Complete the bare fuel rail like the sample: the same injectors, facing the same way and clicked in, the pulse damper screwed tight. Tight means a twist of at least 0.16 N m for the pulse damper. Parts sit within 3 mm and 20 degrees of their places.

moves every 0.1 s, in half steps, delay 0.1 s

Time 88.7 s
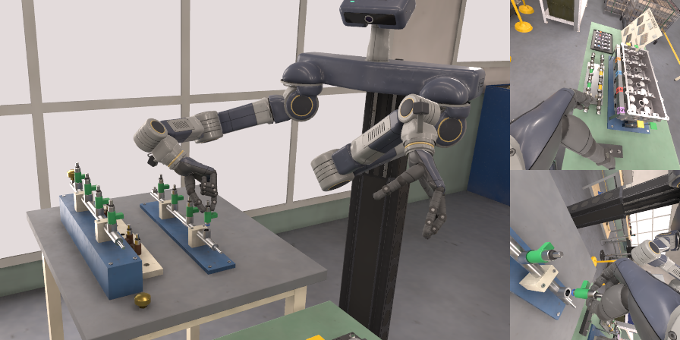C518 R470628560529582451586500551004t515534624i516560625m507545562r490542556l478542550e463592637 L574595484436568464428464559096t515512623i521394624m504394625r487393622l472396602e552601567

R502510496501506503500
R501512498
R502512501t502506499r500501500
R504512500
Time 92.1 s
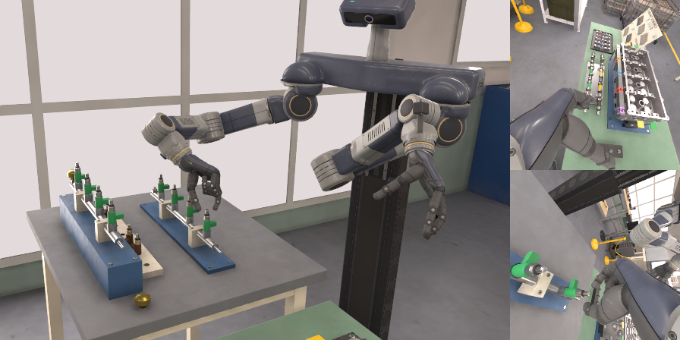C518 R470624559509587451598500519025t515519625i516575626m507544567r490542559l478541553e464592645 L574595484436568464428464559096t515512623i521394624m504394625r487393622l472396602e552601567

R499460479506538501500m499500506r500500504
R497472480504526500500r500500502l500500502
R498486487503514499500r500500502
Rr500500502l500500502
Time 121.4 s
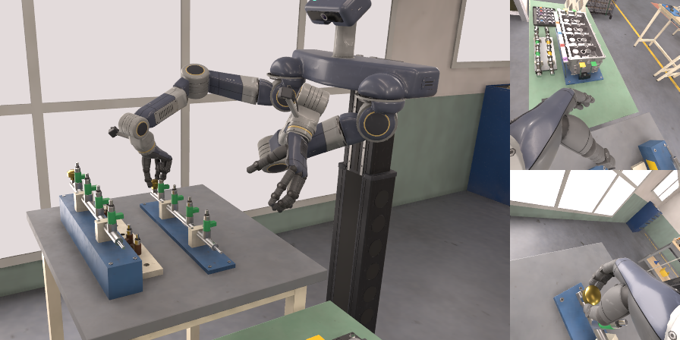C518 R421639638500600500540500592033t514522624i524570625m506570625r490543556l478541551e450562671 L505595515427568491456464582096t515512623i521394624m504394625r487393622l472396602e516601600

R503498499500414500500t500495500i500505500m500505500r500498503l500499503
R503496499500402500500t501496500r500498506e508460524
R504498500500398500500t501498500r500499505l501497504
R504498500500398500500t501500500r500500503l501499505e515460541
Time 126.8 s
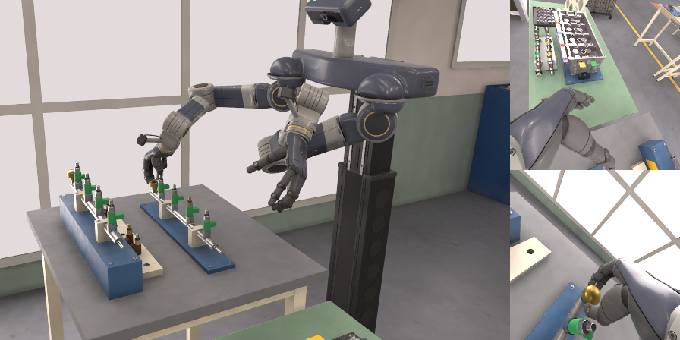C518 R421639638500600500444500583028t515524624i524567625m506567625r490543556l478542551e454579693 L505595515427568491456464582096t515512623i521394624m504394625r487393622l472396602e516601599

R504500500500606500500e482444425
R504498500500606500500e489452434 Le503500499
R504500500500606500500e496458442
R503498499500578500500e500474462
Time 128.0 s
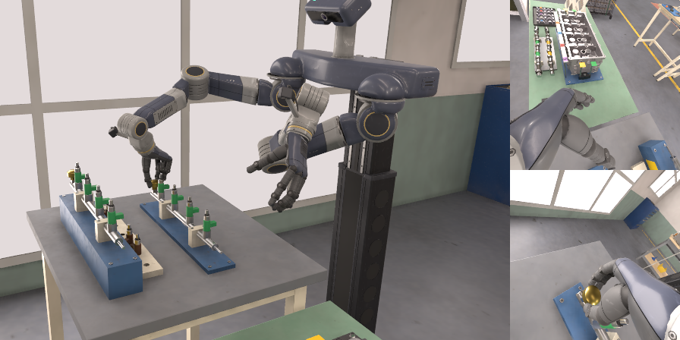C518 R421639638500600500546500589031t514523624i524568626m506569625r490543556l478542551e450563671 L505595515427568491456464582096t515512623i521394624m504394625r487393622l472396602e516601599

R503498499500452500500t500496500i500503500m500503500e503476499
R502498501500420500500t500495500i500507500m500506500r500499502l500499502
R504498502501402498500t501497500r500499504l501497503
R504498502500398500500i499504500r500497505l501498505
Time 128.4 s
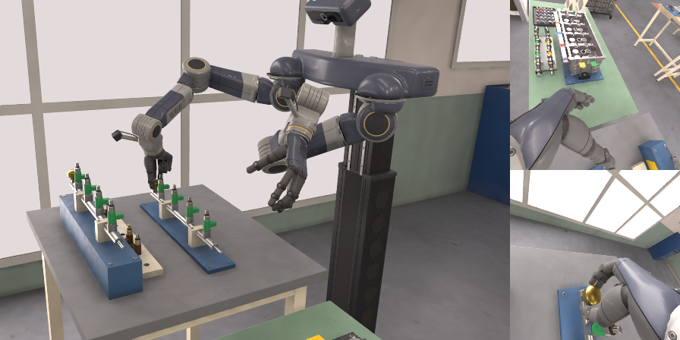C518 R421639638500600500500500600041t514518624i524574626m506574625r490542557l478541552e450557672 L505595515427568491456464582096t515512623i521394624m504394625r487393622l472396602e516601599

R503498499500398500500r500499506
R504498500500398500500
R504500500500398500500r500501503l500500502e518504583
R503500499500398500500r500500502e523532607
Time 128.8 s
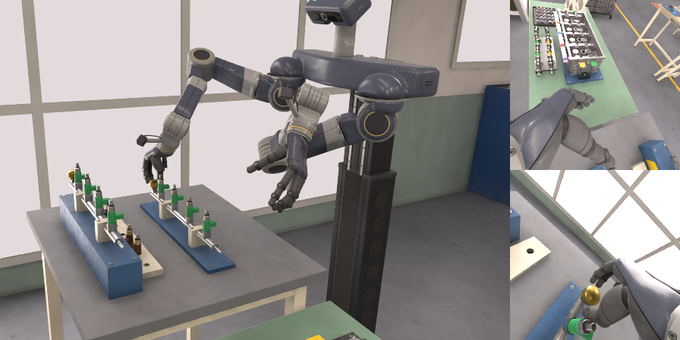C518 R421639638500600501428500570043t515518624i523576626m506576625r490540563l479539557e453550683 L505595515427568491456464582096t515512623i521394624m504394625r487393622l472396602e516601599

R503498499498400499500r500500502l500500502e534536608
R502496501498400499500
R502498501497404501500l500500502e549488579
R502498501499412502500e546488564
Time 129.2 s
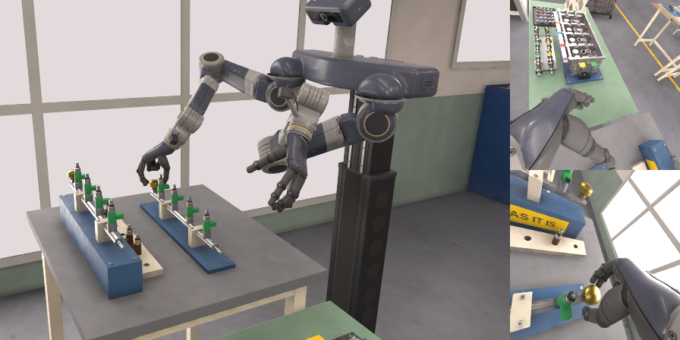C518 R421640638501600501401501490043t515518624i523576626m506576625r490541566l478539559e464553710 L505595515427568491456464582096t515512623i521394624m504394625r487393622l472396602e516601599

R503498499500420500500e536498548
R500498500498436499500e526496532
R499500502498450499500e517502520
R499500502498456499500
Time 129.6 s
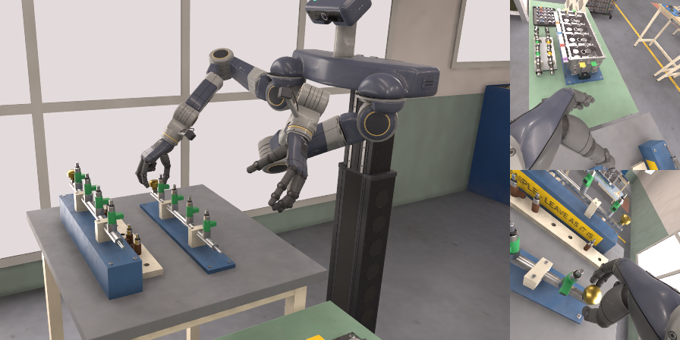C518 R421640638500600501416501445043t515518624i523576626m506576625r490541566l478539560e469552716 L505595515427568491456464582096t515512623i521394624m504394625r487393622l472396602e516601599

R500498500498456499500
R500496500499454502500e509530518
R500496500499452502500e514580534
R503498499500450500500e510606528
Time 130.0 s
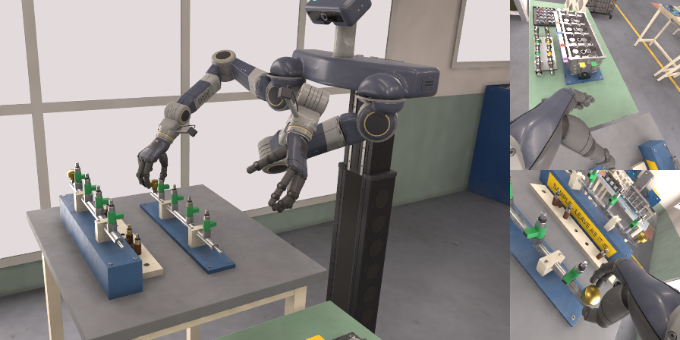C518 R421639638500600501440500420043t515518624i523576626m506576625r490541566l478539560e472553719 L505595515427568491456464582096t515512623i521394624m504394625r487393622l472396602e516601599

R504498500500450500500e510606516
R503500499500442500500e502606496
R503500499500424500500
R503498499500422500500
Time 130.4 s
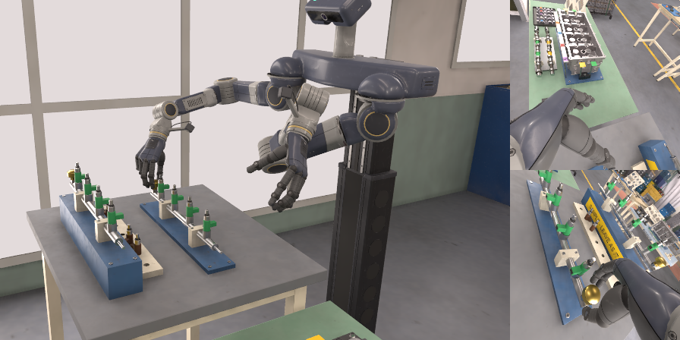C518 R421639638500600500479500402043t515518624i523576626m506576625r490541566l478539560e474577723 L505595515427568491456464582096t515512623i521394624m504394625r487393622l472396602e516601599

R503498499500454500500
hold
R504498500502498501500
hold
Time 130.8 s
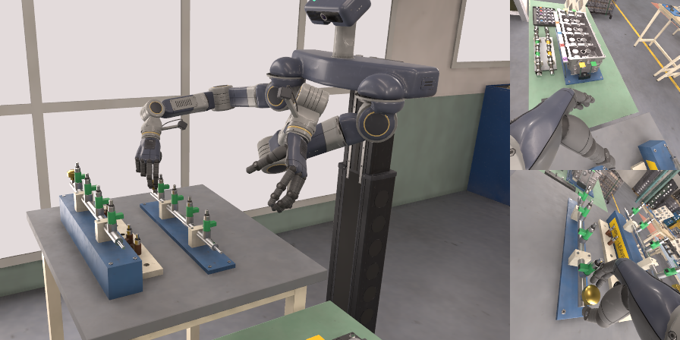C518 R421639638500600500508500400043t515518624i523576626m506576625r490541566l478539560e470583718 L505595515427568491456464582096t515512623i521394624m504394625r487393622l472396602e516601599

Rt500506500i500494500m500494500
Rt500510500m500490500
Rt500505500i500494500m500495500
Rt500504500i500494500m500495500
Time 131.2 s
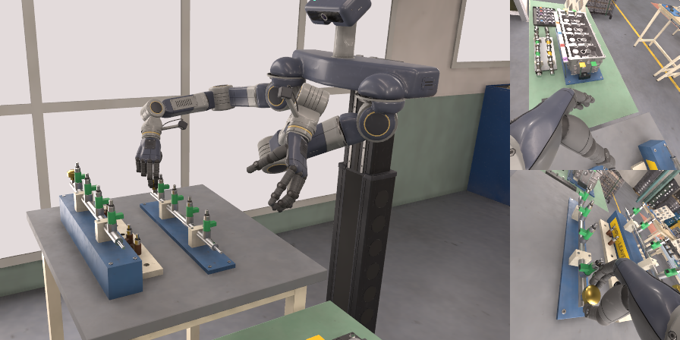C518 R421639638500600501508501400032t515523625i523571626m506569626r490541566l478539560e470582718 L505595515427568491456464582096t515512623i521394624m504394625r487393622l472396602e516601599

Rt500504499i500498499m500498499l501500499
Rt501511498i500495499m500495498r500500498l501500497
Rt501514496i499495498m500494497r500500497
Rt501511497
R503498499500512500500t501512497i499494498m499493498r500500497l501500497
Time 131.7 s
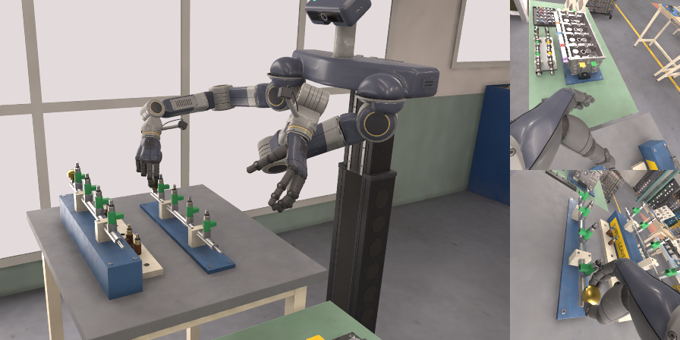C518 R421639638500600501508501400029t515524624i524569625m507569625r490541564l479539558e470582718 L505595515427568491456464582096t515512623i521394624m504394625r487393622l472396602e516601599

R503498499500546500500i500494499r500500497
R502498501499576502500e528460537
R502498501501576503500r500500497l500500498
R503498499500564500500t501513497i499494499l500500498
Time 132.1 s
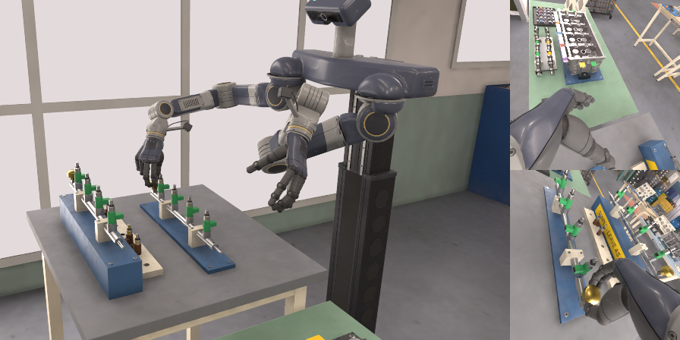C518 R421639638500600501476501403029t515524624i524569625m506568625r490540561l479539555e473578723 L505595515427568491456464582096t515512623i521394624m504394625r487393622l472396602e516601599

R503498499500558500500t501514497i498493499m500492498r500501497l500500498e497434501
R503498499500558500500l500501498
R503500499500556500500t502515497
R504500500500556500500i499493498r499501499
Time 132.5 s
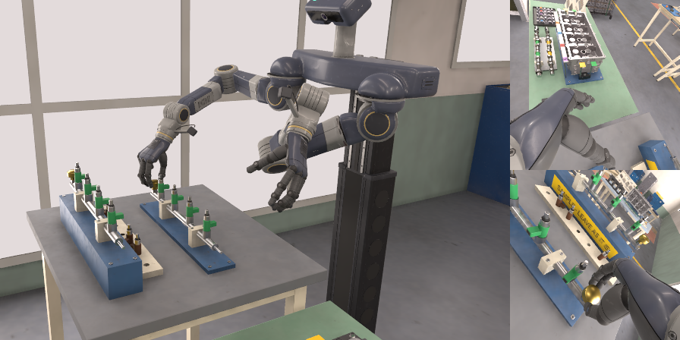C518 R421639638500600501435501424029t515525624i524569626m506568625r490541558l479539552e474565723 L505595515427568491456464582096t515512623i521394624m504394625r487393622l472396602e516601599

R504500500500558500500e486508488
R503500499500564500500t502517496i499491498m500491497l500501499
R503500499500580500500r500501499
R503500499500596500500e450534440
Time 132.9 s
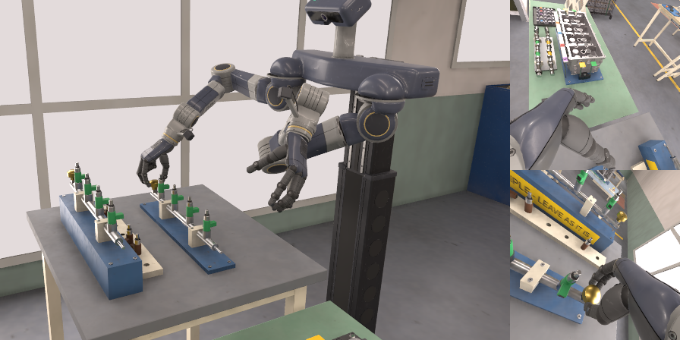C518 R421639638500600500408500460028t515525624i524569625m506568626r490542557l478540552e470566720 L505595515427568491456464582096t515512623i521394624m504394625r487393622l472396602e516601599

R500500500502604501500r500501499l500501500 Le500496504
R500500500502606501500
R502500501502608501500
R502500501501610498500e459532400
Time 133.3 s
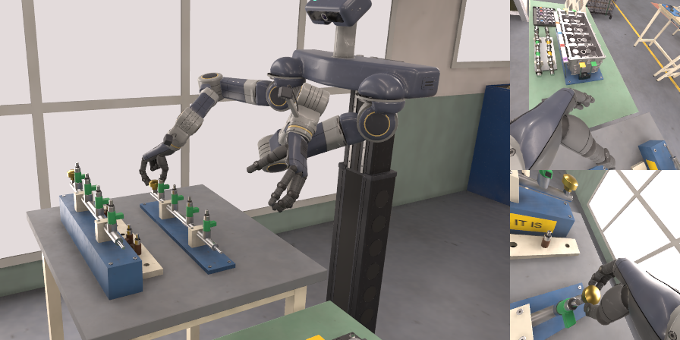C518 R421639638500600500406500534028t514524624i524567625m506568625r490543556l478542551e459573705 L505595515427568491456464582096t515512623i521394624m504394625r487393622l472396602e516600600

R502500501501610498500e464486405
R504500502503608499500e469454403
R504500502503608499500e477448414
R504500502501608498500t504518495i499493498m500492497e489452422
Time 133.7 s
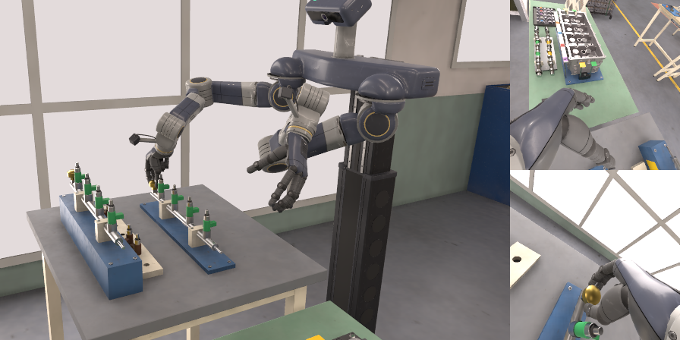C518 R421639638499600500462500592028t513524624i524567625m506568625r490543556l478542551e451572685 L505595515427568491456464582096t515512623i521394624m504394625r487393622l472396602e516601600

R504500502499610497500e493460431
R503500499499600497500e499468445
R503498499500558500500
hold
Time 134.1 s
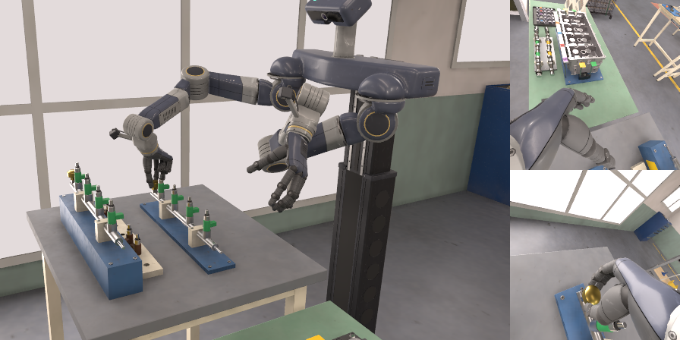C518 R421640638500600501540499592028t514524624i524568625m506568625r490543556l478542551e450562671 L505595514427568491456464582096t515512623i521394624m504394625r487393622l472396602e516601600

R504498502499504497500
hold
Rt505517496
Rt504512498i499494499m500494498
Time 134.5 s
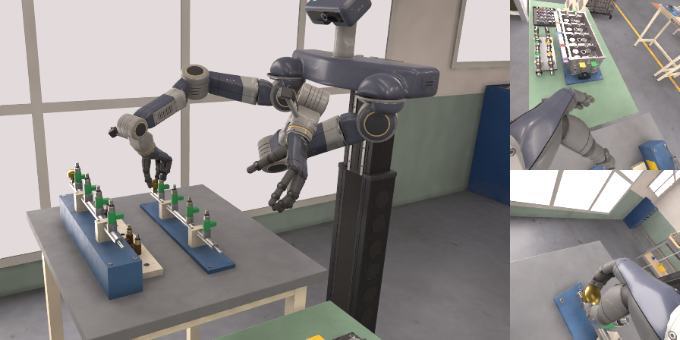C518 R421640638500600501547499588028t514525624i524568625m506568625r490543556l478542551e450562671 L505595515427568491456464582096t515512623i521394624m504394625r487393622l472396602e516601600

R502498501498498499500t501504500i500498500m500498500
R502498501498494499500t499499500i500501500m500501500
R502500501498484499500t499498500i500502500m500502500
R503500499501468498500t500497500i500504500m500504500e503482495
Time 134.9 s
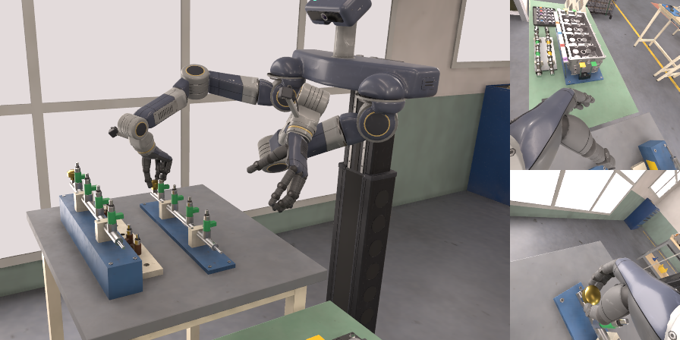C518 R421639638499600501545500589030t514523625i524569626m506569626r490543556l478542551e450562671 L505595515427568491456464582096t515512623i521394624m504394625r487393622l472396602e516601600

R504500500501436498500t500496500i500505500m500505500r500500501
R505498498498408499500t501495500i500506500m500506500r500498503l500500503
R505496498498400499500t501497500r500498506l501498505e509460527
R504496500500398500500m500502500r500500505l501498506
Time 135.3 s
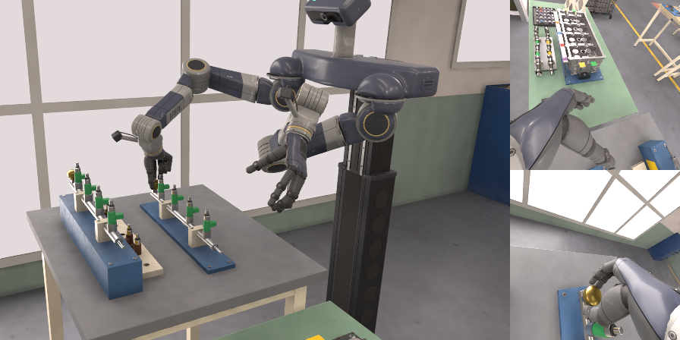C518 R420640638500600500500500600040t514519625i524574626m506574626r490542557l478542552e451556674 L505595515427568491456464582096t515512623i521394624m504394625r487393622l472396602e516601600

R504498502500398500500r500500503l500499503
R504500500501398498500r500500502l500500502e514492568
R504500500500398500500r500500502l500500502e518530600
R503500499498400499500r500500502e528538611
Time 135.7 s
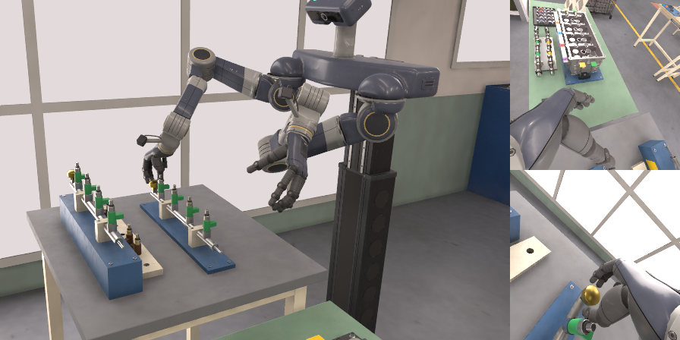C518 R421640638501600501428500570043t515518625i524576626m506576626r490541562l478540557e454550685 L505595515427568491456464582096t515512623i521394624m504394625r487393622l472396602e516601600

R500498500498400499500r500500502e541524604
R500498500499402502500
R503498499499412502500r500499501l501499501
R503498499498422499500r500499501
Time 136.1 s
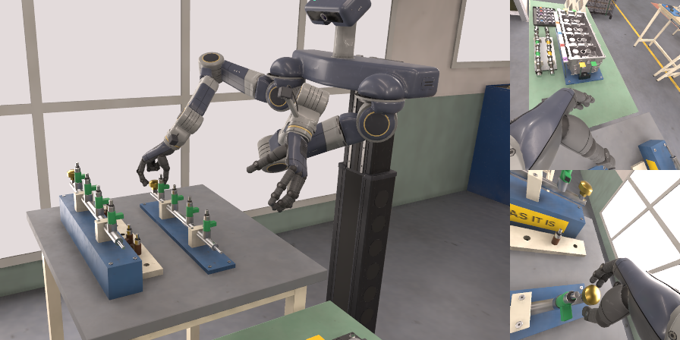C518 R421640638500600501400500499044t515518625i524576626m506576626r490541565l478540559e462554708 L505595515427568491456464582096t515512623i521394624m504394625r487393622l472396602e516601600

R502498501498432499500e532494539
R499498502498444499500
R500498500498452499500e512490511
R500498500497456501500e511500513
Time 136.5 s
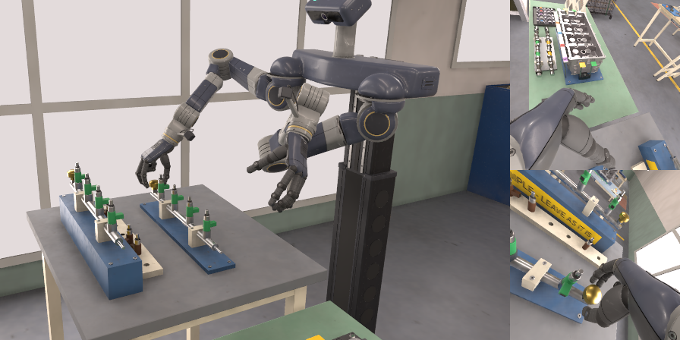C518 R421640638501600501415501448044t515518625i524576626m506576626r490540566l479539560e469551716 L505595515427568491456464582096t515512623i521394624m504394625r487393622l472396602e516601600

R502498501500456500500e509508514
R502498501500454500500e509542522
R500498500500452500500e512584533
R503498499500452500500e511602526
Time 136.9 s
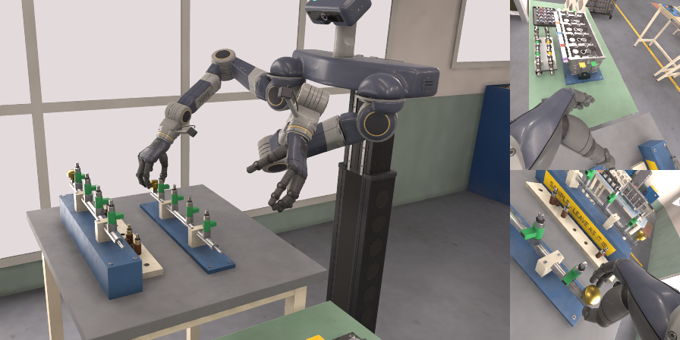C518 R421640638500600501437501422044t515518625i524576626m506576626r490540566l479539560e472555720 L505595515427568491456464582096t515512623i521394624m504394625r487393622l472396602e516601600

R504498500500452500500e506596510
R503498499499440502500e501604494
R503498499500422500500
R503500499500424500500
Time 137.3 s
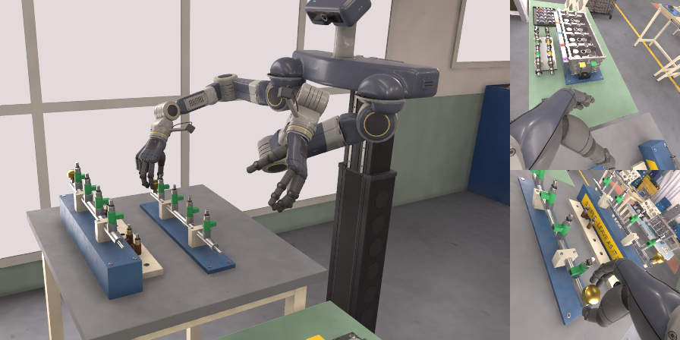C518 R421639638500600500473500404044t515518625i524576626m506576626r490540566l479539560e474577723 L505595515427568491456464582096t515512623i521394624m504394625r487393622l472396602e516601599

R504500497500456500500
hold
hold
hold
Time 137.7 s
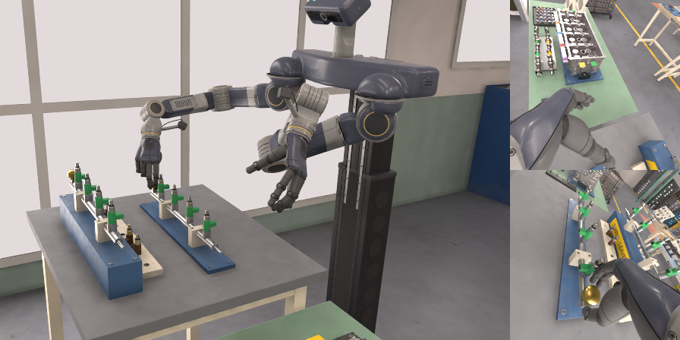C518 R421640638501600500508500400044t515518625i524576626m506576626r490540566l479539560e470583718 L505595515427568491456464582096t515512623i521394624m504394625r487393622l472396602e516601600

R502498501
hold
hold
hold
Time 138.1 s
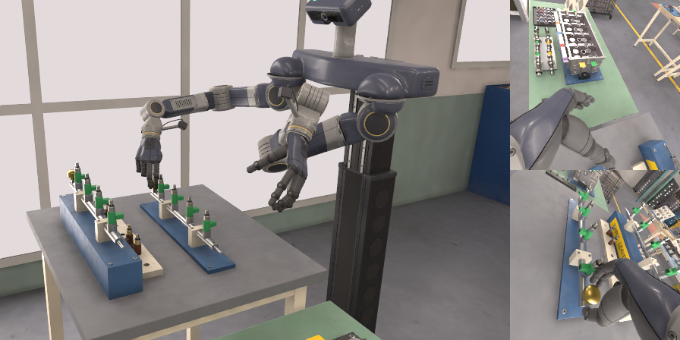C518 R421640638500600500508500400044t515518625i524576626m506576626r490540566l479539560e470583718 L505595515427568491456464582096t515512623i521394624m504394625r487393622l472396602e516601600

R502498501
hold
hold
Rt500503500i500496500m501497500
Rt500506500i500494500m501494500
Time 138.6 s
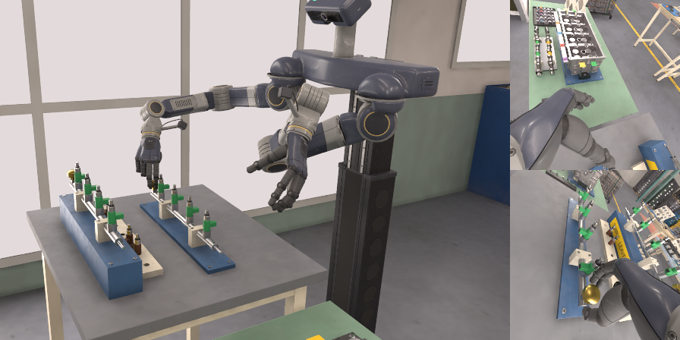C518 R421640638500600500508500400044t515518625i524576626m506576626r490540566l479539560e470583718 L505595515427568491456464582096t515512623i521394624m504394625r487393622l472396602e516601600

Ri500494500
Rt500505500i500494500m500494500
Rt500505500i500497500m500495500
Rt500505500i500499500m500499500
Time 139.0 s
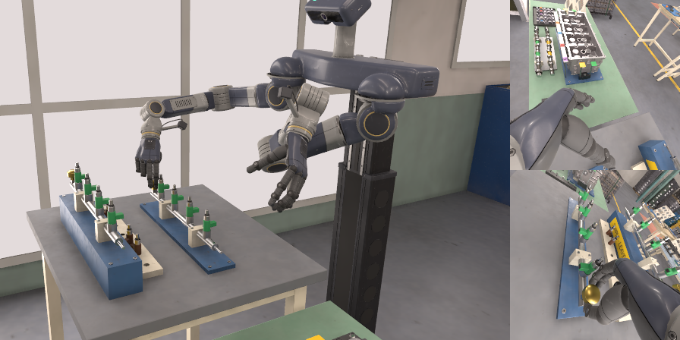C518 R421640638500600500508500400031t515523625i524570626m507570626r490540566l479539560e470583718 L505595515427568491456464582096t515512623i521394624m504394625r487393622l472396602e516601600

Rt501506499i499496499m500497499
Rt501512497i499492498m499494497r500500497l500500498
R503500499499502502500t502517495i498489497m499490496
R503500499499532502500r500500497l501500497
R503498499502568501500t502518495i498489497m500490497r500500497l501501497e525472533
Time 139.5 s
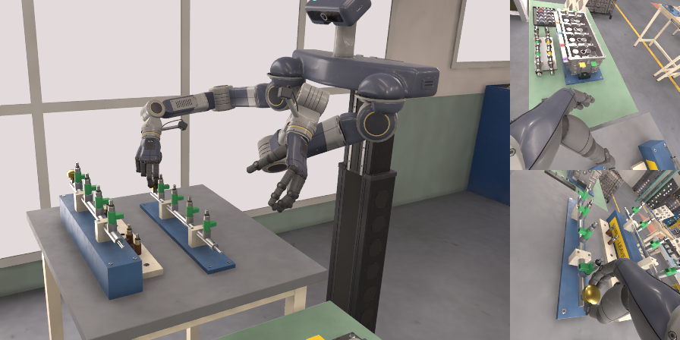C518 R420640638500600500504500400029t515525624i524569625m506568625r490540563l479539558e470583718 L505595515427568491456464582096t515512623i521394624m504394625r487393622l472396602e516601600

R502498501502578501500e520446531
R502498501500570500500m500491497r500500497l500500498
R502498501500560500500r500500497l500500498e503440508
R502498501499556502500e492426494
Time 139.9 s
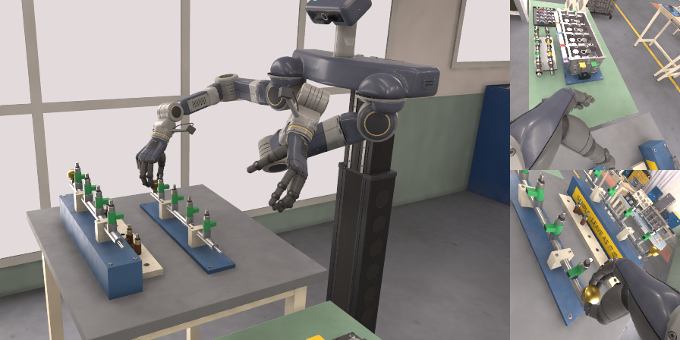C518 R421640638500600501447501415028t515525624i524569625m506568625r490540560l479540554e474570724 L505595515427568491456464582096t515512623i521394624m504394625r487393622l472396602e516601600

R503498499499556502500t501518495r500501497l500501498
R503500499500558500500
R503498499500558500500
R503498499500558500500r500501499l500501499
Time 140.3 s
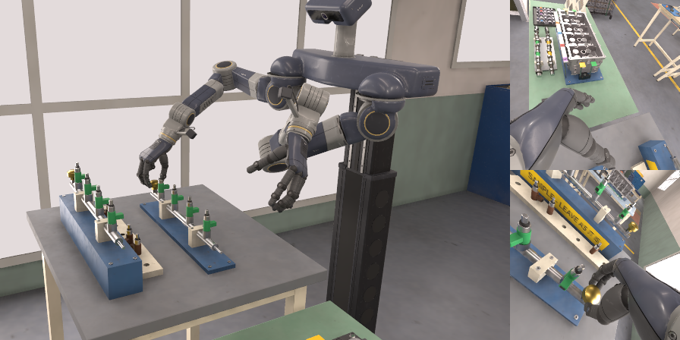C518 R421640638500600501419501441028t514525624i524569625m506568625r490541557l479540552e473563722 L505595515427568491456464582096t515512623i521394624m504394625r487393622l472396602e516601600

R503500499500572500500e472538472
R500498500500590500500e456532450 Le498502499
R500498500500600500500r499501499l500501499
R500498500501606503500e442532411
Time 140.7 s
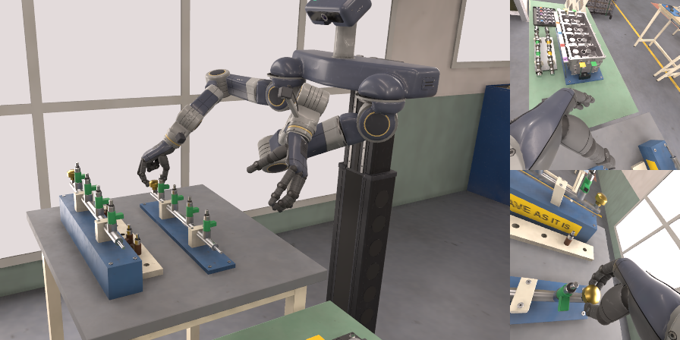C518 R421640638501600500400501507028t514524624i524568625m506567625r490542556l478542551e464572712 L505595515427568491456464582096t515512623i521394624m504394625r487393622l472396602e516601600

R500498500502608501500
R500498500502608501500e456530403
R502500501503608499500t503519495i499491498m500493498r500501500e462502404
R502500501501608498500e468466409
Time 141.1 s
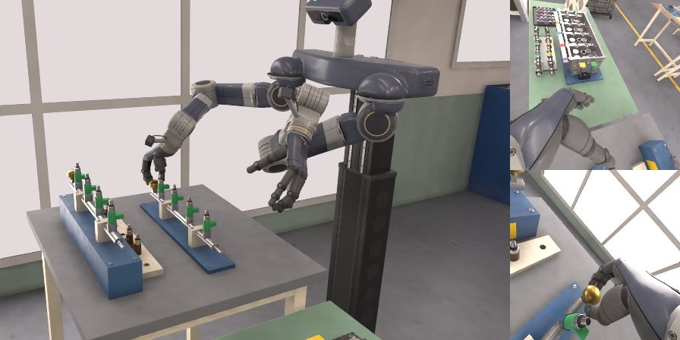C518 R421640638500600500437500578028t513524624i524567625m506567625r490542556l478542551e454576692 L505595515427568491456464582096t515512623i521394624m504394625r487393622l472396602e516601600

R502500501500608500500e474446410
R502500501502608501500e484446417 Le499500502
R502498501501608498500e492454428
R502498501498608499500t505519495e497460440
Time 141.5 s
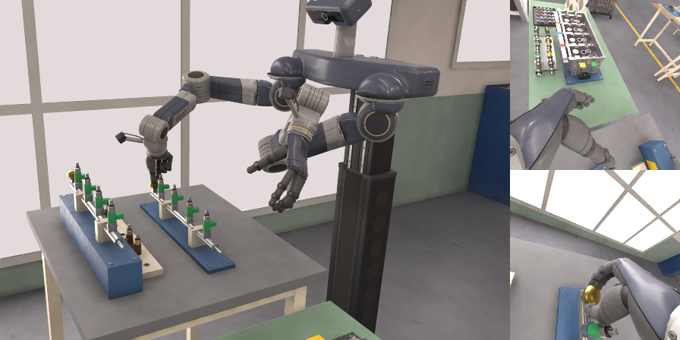C518 R421640638500600501515499599028t513524624i524567625m506567625r490543556l478542551e450565675 L505595514427568491456464582096t515512623i521394624m504394625r487393622l472396602e516601600

R500498500498576499500e500478462
R500498500498532499500
hold
hold
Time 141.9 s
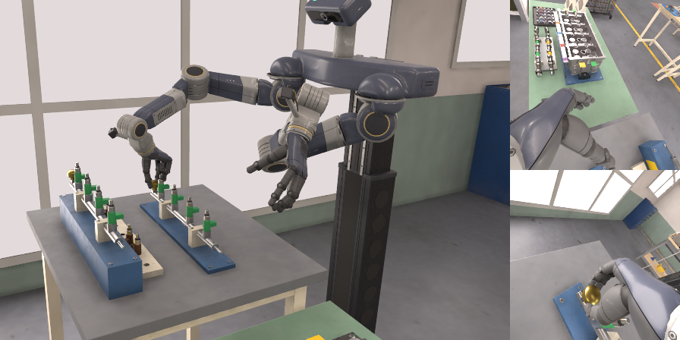C518 R421640638500600501547499588028t513524624i524568625m506568625r490543556l478542551e450563671 L505595515427568491456464582096t515512623i521394624m504394625r487393622l472396602e516600600

Rt504517496i499492498
R500498500499496502500t502508499i499496499m500497499
R500498500499484502500t500499500i500501500m500501500
R499498502498468499500t500498500i500502500m500502500
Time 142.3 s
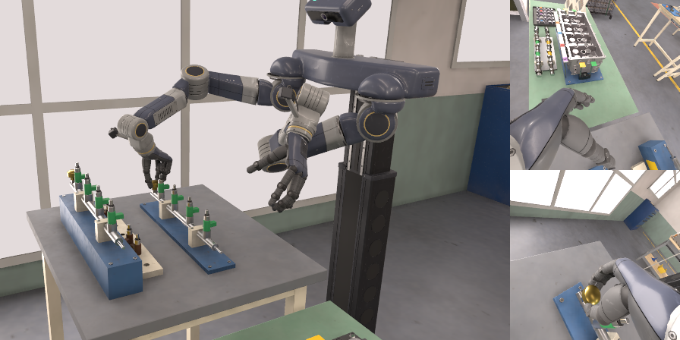C518 R421640638500600501542499591030t514523624i524568626m506568626r490543556l478542551e450562671 L505595515427568491456464582096t515512623i521394624m504394625r487393622l472396602e516600600

R499498502498440499500t500497500i500503500m500503500e503472506
R503500499498412499500t500497500i500504500m500504500
R505498498500400500500t500495500i500506500m500506500r500499502l500499501e508460524
R504498500500398500500t501496500r500498506l501498505
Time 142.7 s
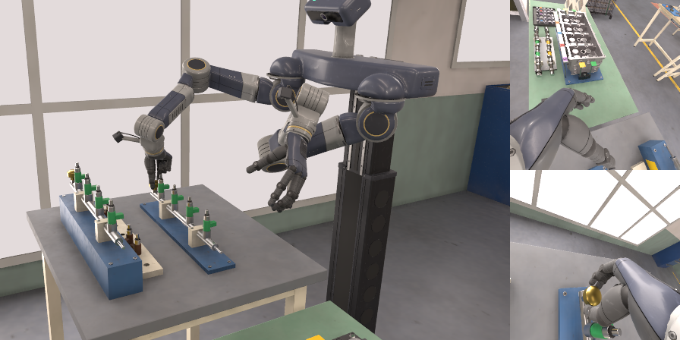C518 R420640638500600501483499599039t513519624i524573626m506573626r490543556l478542551e451555675 L505595515427568491456464582096t515512623i521394624m504394625r487393622l472396602e516600600

R502498501500398500500t501498500r500499504l501497505e515458541
R503500499500398500500t501500500r500497504l500499504e515484566
R504500500499398497500r500498504l500500503e517530601
R503498499498398499500e528530611
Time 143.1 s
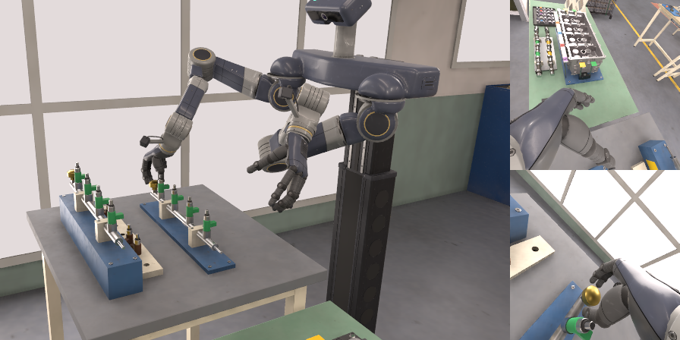C518 R421640638500600501423500564043t514517624i524576626m506576626r490540561l478540556e454550684 L505595515427568491456464582096t515512623i521394624m504394625r487393622l472396602e516600600

R502498501497398501500e541522604
R503498499499400502500r500501502l501500501
R503496499499410502500
R502496501498420499500l500500501
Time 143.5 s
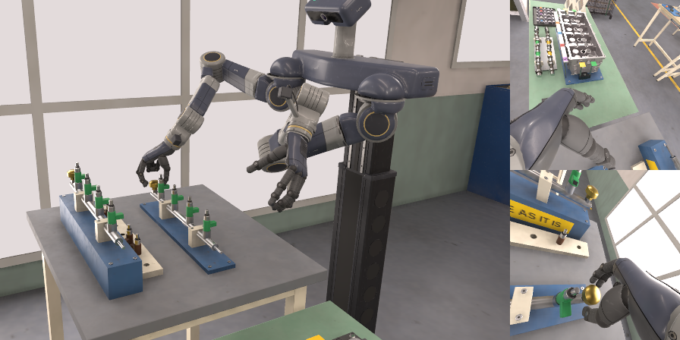C518 R421640638500600501400500492043t515517624i524576626m506576626r490540565l478540558e462554707 L505595515427568491456464582096t515512623i521394624m504394625r487393622l472396602e516601600

R500500500499430497500l500499501e531498541
R498498499498444499500r500500501
R500498500497452501500e515494515
R502498501498454499500e511500513
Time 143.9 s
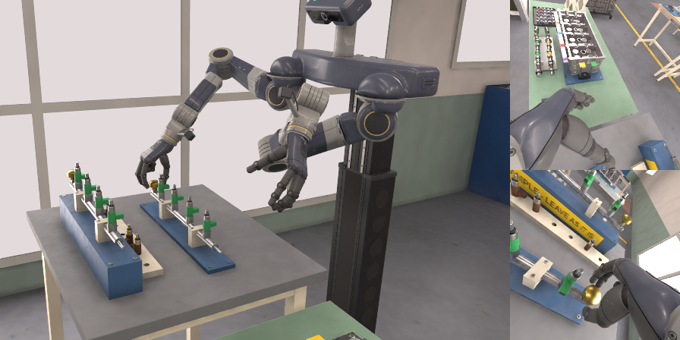C518 R421640638500600501417501444043t515517624i524576626m506576626r490540566l478539559e469551716 L505595515427568491456464582096t515512623i521394624m504394625r487393622l472396602e516600600

R501498503500456500500
R500498500499456502500e509542522
R500498500500452500500e512586533
R503498499500450500500e511602526
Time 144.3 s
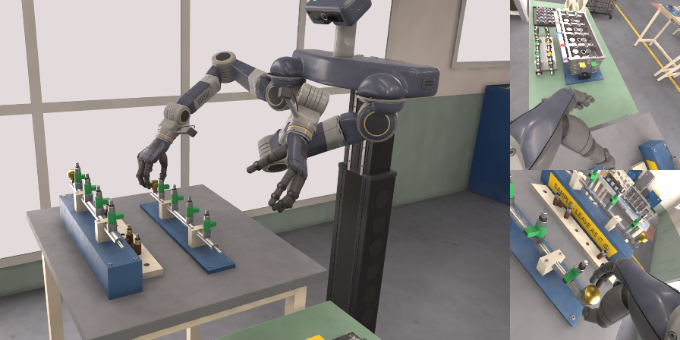C518 R420640638500600501445501417043t515517624i524576626m506576626r490540566l478539559e472560722 L505595515427568491456464582096t515512623i521394624m504394625r487393622l472396602e516600600

R503498499500452500500e506596510
R503498499500442500500e501604494
R503498499500422500500
R504500500500424500500
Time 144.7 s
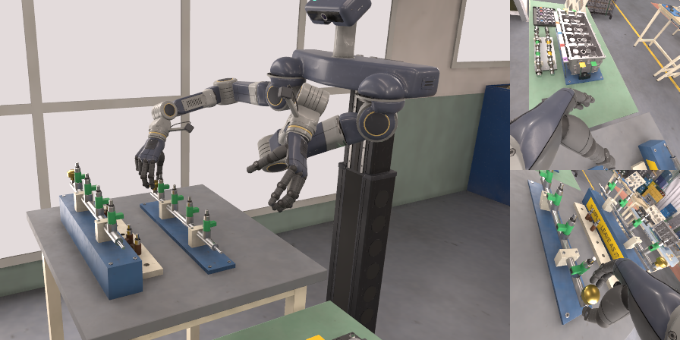C518 R420640638501600500480500402043t515517624i524576626m506576626r490540566l478539559e473577723 L505595515427568491456464582096t515512623i521394624m504394625r487393622l472396602e516601600

R504498497499458502500
R503498499499488502500
hold
hold
